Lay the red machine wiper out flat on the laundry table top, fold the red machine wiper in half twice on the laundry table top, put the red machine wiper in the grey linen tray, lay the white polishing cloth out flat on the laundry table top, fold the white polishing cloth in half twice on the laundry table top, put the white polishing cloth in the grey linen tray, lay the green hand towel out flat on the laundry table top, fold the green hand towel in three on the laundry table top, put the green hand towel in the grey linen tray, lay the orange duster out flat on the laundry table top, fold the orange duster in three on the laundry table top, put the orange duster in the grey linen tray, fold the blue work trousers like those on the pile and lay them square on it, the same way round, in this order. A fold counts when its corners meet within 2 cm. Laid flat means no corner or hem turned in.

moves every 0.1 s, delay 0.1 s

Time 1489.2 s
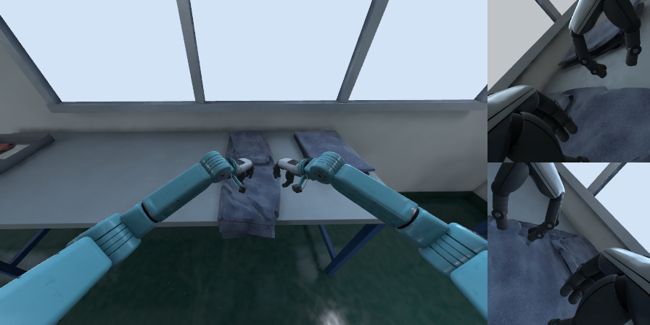C540 R536615362491598518454480586032t515524624i521570626m504571626e600579279 L502616362511598518449521417031t515476624i521430625m504430625e429586288 E500540

hold
hold
hold
hold
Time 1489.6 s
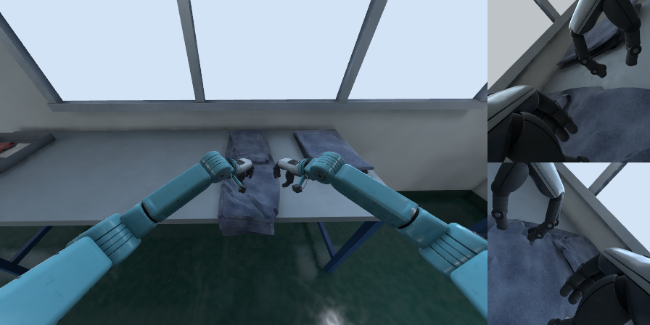C540 R536615362491598518454480587032t515524624i521570626m504571626e600579278 L502616362511598517449521417031t515476624i521430625m504430625e429585287 E500540

hold
hold
R495499487505500503500t500499500 L492499486505499497500t500502500i500499500m500499500
R489497473510501506500t500497500i500502500m500502500 L484498471510497493500t500503500i500497500m500497500
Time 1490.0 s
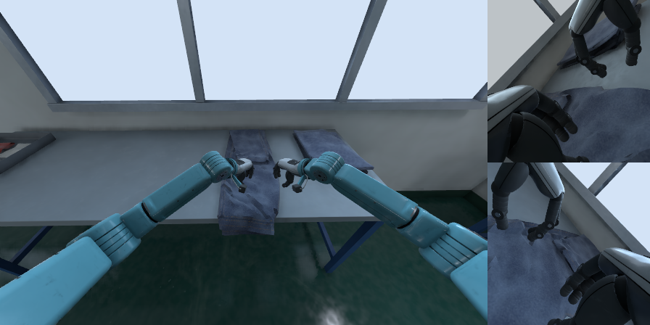C540 R535615360489597520454477586032t515523624i521570626m504571626e601580276 L501616360512597520449523417032t515477624i521430625m504430625e426587285 E500540

R486497466512501508500t500495500i500505500m500505500 L478497463512496492500t501505500i500495500m500495500
R487497467512501508500t500498500i500502500m500502500 L478496463512497492500t501503500i500497500m500497500
R488498468512501508500t500495500i500505500m500505500 L478496465512497492500t500505500i500495500m500495500
R488497467513501508500t500498500i500502500m500501500 L479496466512497491500t500502500i500498500m500498500
